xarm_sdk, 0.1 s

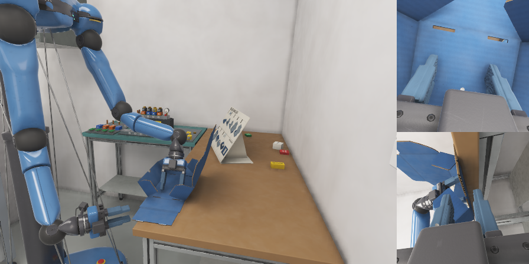R 400 -217 3, 83 55 0, 0 0 -100, 31. L 528 -36 20, -4 -50 -87, -100 10 0, 70. Base. Camera 706 -943 507, -8 96 -25, 100 9 3
right.set_servo_cartesian([400.4, -217.2, 3.3, -90.1, 0.1, -56.4])
right.set_gripper_position(276)
left.set_servo_cartesian([528.3, -36.3, 20.2, -179.7, -29.9, -95.7])
left.set_gripper_position(629)
base.move(0.0, 0.0, 0.0)

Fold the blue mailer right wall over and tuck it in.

right.set_servo_cartesian([405.5, -215.2, 3.1, -90.1, 0.1, -57.6])
right.set_gripper_position(303)
left.set_servo_cartesian([524.4, -35.8, 14.5, -179.8, -29.7, -95.6])
left.set_gripper_position(636)
